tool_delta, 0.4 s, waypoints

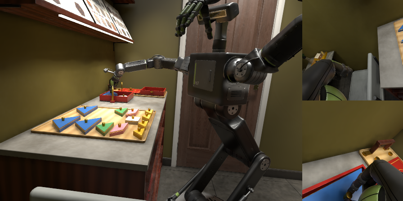R -310 270 1517, -14 99 2, -44 -8 89, 2, tips 15 34 124, 16 57 126, 6 45 63, -10 43 56, -22 42 51. L 134 -80 633, 0 100 0, 93 0 38, 96, tips 15 12 123, 21 -106 124, 4 -106 125, -13 -107 122, -28 -104 102. Base. Camera 1196, 1 22 98, 100 -4 0

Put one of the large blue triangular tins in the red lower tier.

R498500510500500500498t501514495i503485494m500500500r500500500l500500500 L500500500500500500500 B500500500
